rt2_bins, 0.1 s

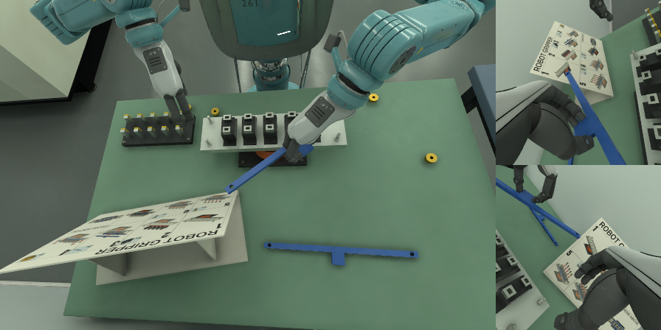R 491 -180 243, 0 -1 -100, 97 26 0, 63, tips 15 8 125, 21 86 126, 4 86 126. L 586 73 210, 0 0 -100, -60 80 0, 24, tips 14 -28 124, 21 -67 125, 4 -67 125. Base. Camera 808 22 678, -36 -13 -92, -2 99 -13

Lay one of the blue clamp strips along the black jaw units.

0 128 128 128 128 128 128 86 128 128 128 128 128 128 128 128 128 125 122 126 127 129 114 231 128 128 128 128 128 128 128 128 128 128 128 128
